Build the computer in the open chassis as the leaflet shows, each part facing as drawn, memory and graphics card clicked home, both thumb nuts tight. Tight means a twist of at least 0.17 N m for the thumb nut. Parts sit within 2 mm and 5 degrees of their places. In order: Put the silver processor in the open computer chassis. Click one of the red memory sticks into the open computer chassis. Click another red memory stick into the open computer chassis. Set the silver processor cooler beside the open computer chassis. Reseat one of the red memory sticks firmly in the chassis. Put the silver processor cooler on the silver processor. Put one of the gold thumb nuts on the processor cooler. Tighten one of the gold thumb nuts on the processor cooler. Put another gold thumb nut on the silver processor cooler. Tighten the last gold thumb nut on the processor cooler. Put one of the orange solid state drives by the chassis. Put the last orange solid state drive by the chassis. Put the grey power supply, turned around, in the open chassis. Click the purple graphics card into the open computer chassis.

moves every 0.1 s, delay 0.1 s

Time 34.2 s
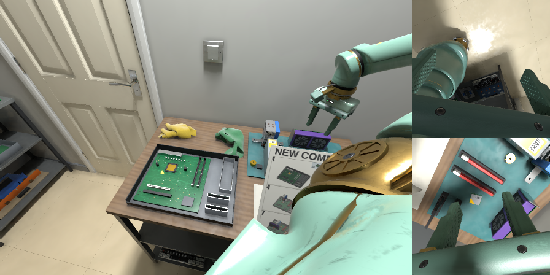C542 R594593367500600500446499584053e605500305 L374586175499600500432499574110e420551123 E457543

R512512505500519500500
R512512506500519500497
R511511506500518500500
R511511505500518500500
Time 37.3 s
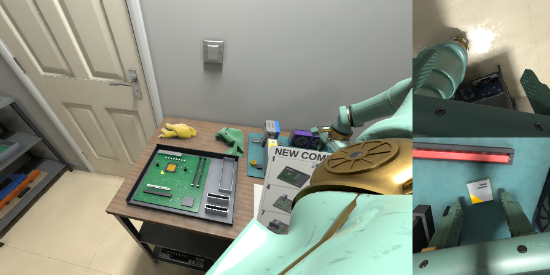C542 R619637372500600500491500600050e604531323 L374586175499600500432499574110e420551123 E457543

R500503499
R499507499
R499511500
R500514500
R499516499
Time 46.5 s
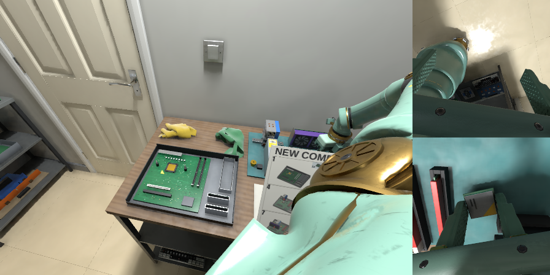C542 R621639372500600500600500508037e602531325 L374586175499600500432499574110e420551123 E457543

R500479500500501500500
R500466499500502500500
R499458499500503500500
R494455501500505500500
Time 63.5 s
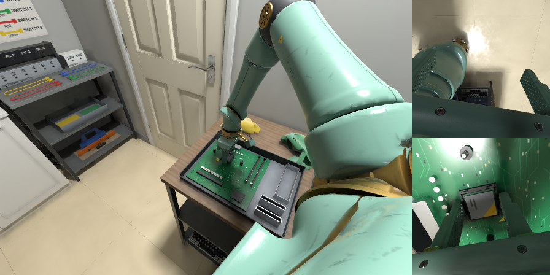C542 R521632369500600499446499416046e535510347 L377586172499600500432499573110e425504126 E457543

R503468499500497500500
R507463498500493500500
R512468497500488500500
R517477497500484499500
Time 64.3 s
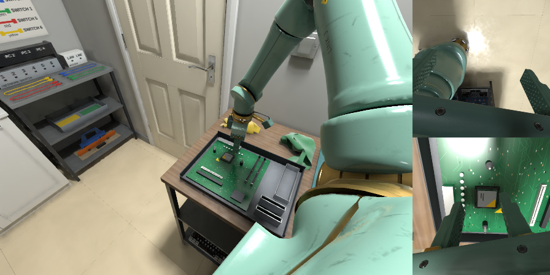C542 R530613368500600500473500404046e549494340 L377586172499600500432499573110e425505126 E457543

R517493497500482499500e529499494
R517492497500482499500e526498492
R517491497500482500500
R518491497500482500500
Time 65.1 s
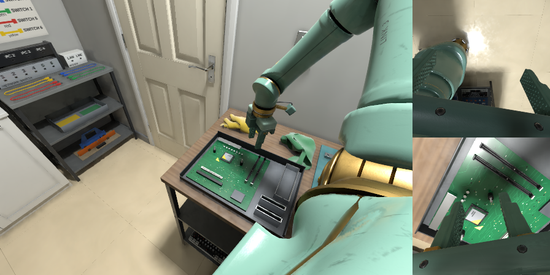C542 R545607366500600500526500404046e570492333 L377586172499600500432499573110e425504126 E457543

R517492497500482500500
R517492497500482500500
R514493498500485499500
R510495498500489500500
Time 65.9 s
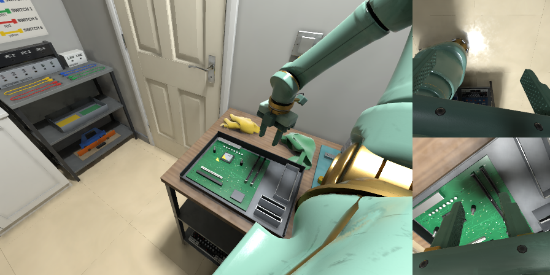C542 R554602365500600500559500419046e579491326 L377586172499600500432499573110e425504126 E457543

hold
hold
R510497499500498500500
R521495499500497500496
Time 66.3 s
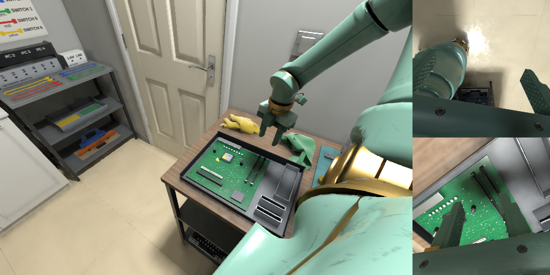C542 R555602365500600500559500419046e579491326 L377586172499600500432499573110e425504126 E457543

R532493498500496500500
R540492498500495499497
R544491499500494499500
R545491499500494500497
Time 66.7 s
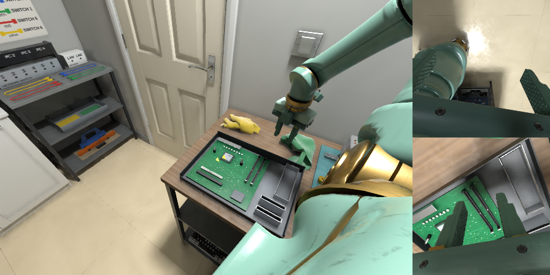C542 R569599364500600500564500423039e586490320 L377586172499600500432499573110e425504126 E457543

R546491498500493500500
R545491498500494499500
R545492496500494499500
R544493494500494499496
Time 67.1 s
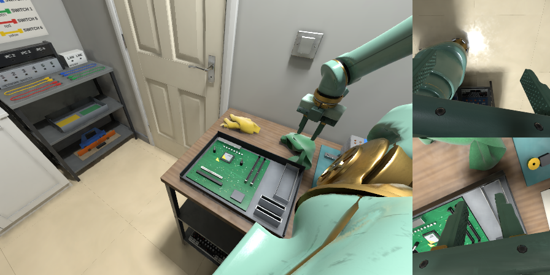C542 R588596363500600500571500430036e593490312 L377586172499600500432499573110e425504126 E457543

R543495492500494500500
R543497489499495500500
R544498486500496499500
R543500483500496499500
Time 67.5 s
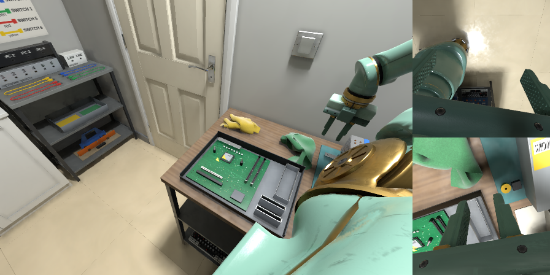C542 R606594360500600500577500436032e599491305 L377586172499600500432499573110e425504126 E457543

R541502480500496499500
R539504478500496500500
R538505477500497500500
R538505476500497499500
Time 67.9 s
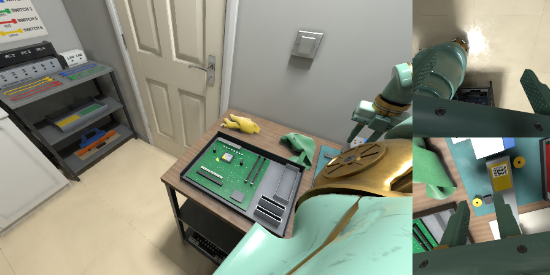C542 R623595351500600500580500440032e604493298 L377586172499600500432499573110e425504126 E457543

R537505475500497499500
R538505473e512510482
R538506474499498500500e513513483
R537507476499497500500
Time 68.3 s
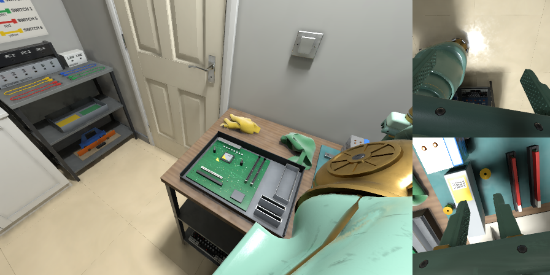C542 R638598340500600500582500443032e609497291 L377586172499600500432499573110e425505126 E457543

R529505481
R520503486500499499500
R511501493500499499500
hold
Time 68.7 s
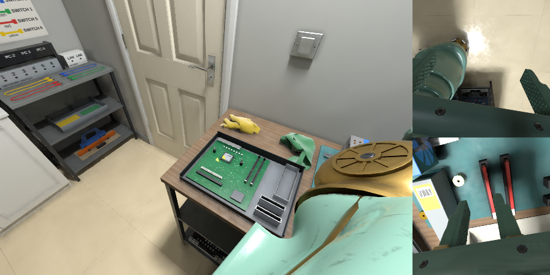C542 R649600333500600500584500445032e613502286 L376586172499600500432499573110e425505126 E457543

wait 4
R500499500
hold
hold
hold
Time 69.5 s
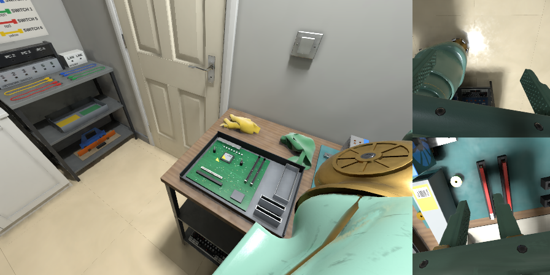C542 R650600333500600500584500446032e613502286 L376586172499600500432499573110e425505126 E457543

R498505497500500500497
R496511494
R494519489500500500497
R493524485500500500495
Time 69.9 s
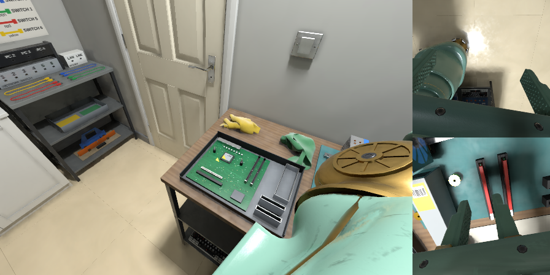C542 R649603331501600500584499446025e613502286 L376586172499600500432499573110e425505126 E457543

R492527484
R492527485
R492529488
R494529491
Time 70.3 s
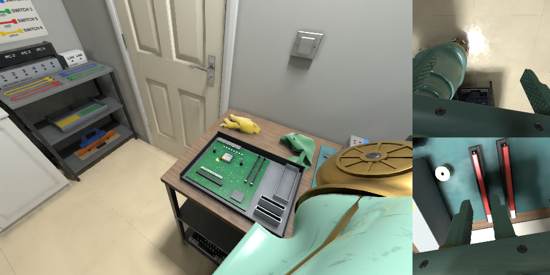C542 R645614325500600500584500446024e615506285 L376586172499600500432499573110e425505126 E457543

R497525495
R499518498
R500510499
hold
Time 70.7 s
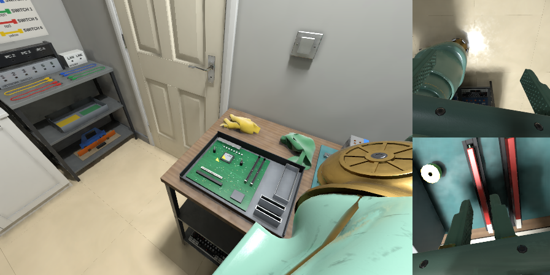C542 R644624323500600500584500446024e616511286 L376586172499600500432499573110e425505126 E457543

hold
hold
R501505500
R501510500
R500513500
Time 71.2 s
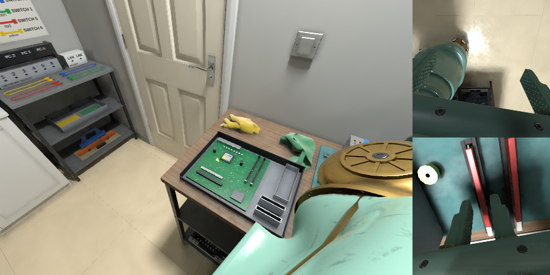C542 R644626323500600500584500446024e617512287 L376586172499600500432499573110e425505126 E457543

R500512499
R500508500
hold
hold
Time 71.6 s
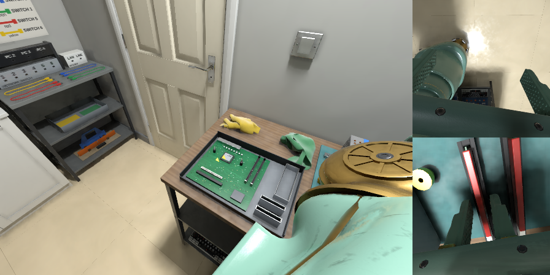C542 R644630323500600500584500446024e617516288 L376586172499600500432499573110e425505126 E457543

hold
R500500500500500500476
hold
hold
hold
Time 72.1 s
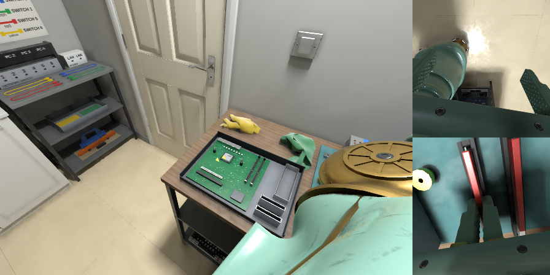C542 R644630323500600500584499446006e617516289 L376586172499600500432499573110e425505126 E457543

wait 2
R500493500e500496494
R500486500
R500481499
R500483499
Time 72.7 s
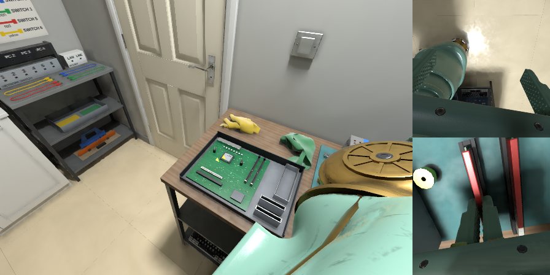C542 R644627323501600500584499446006e617514287 L376586172499600500432499573110e425505126 E457543

R501489499
hold
hold
hold
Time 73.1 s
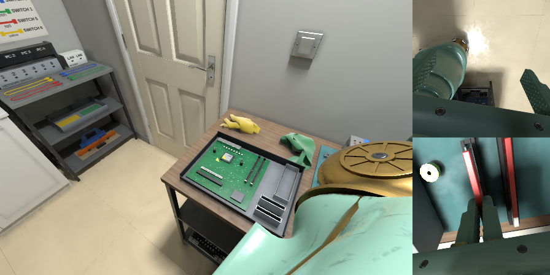C542 R645622323500600500584499446006e616511285 L376586172499600500432499573110e425505126 E457543

R500490500
R500479500
R500467500
R497459502
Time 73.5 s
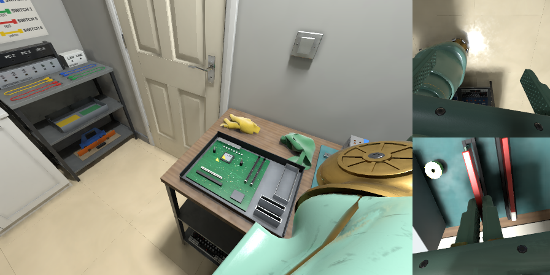C542 R645617323501600500584499446006e616508284 L376586172499600500432499573110e425505126 E457543

R489459507
R479465513
R469478519
R463490523e489486512
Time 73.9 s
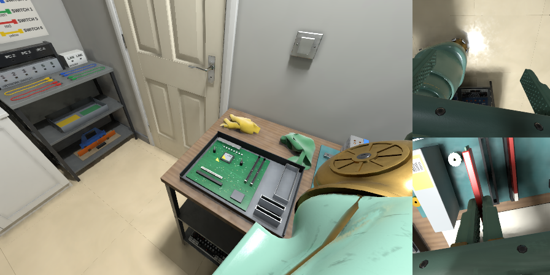C542 R639601327501600500584499446006e610496282 L376586172499600500432499573110e425505126 E457543

R460498525e491491516
R459499526
R460499525
R461498525
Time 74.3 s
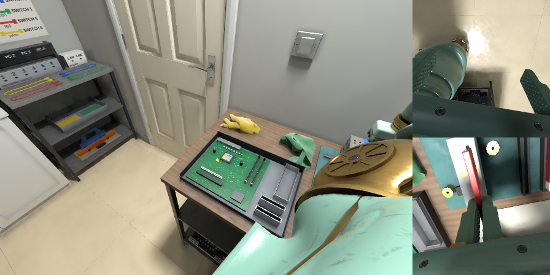C542 R622600337501600499584499446006e606491289 L376586172499600500432499573110e425505126 E457543

R460498526
R461499526
R459502523
R457503520
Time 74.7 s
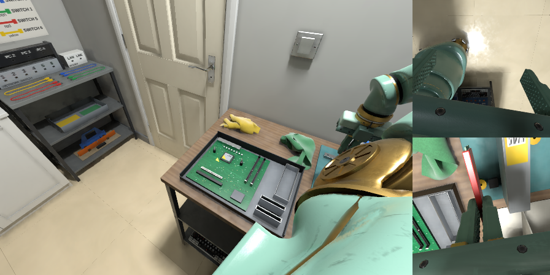C542 R606599348501600499584499446006e600489299 L376586172499600500432499573110e425505126 E457543

R455504515
R454504511e486499520
R453505507e486500519
R454506504
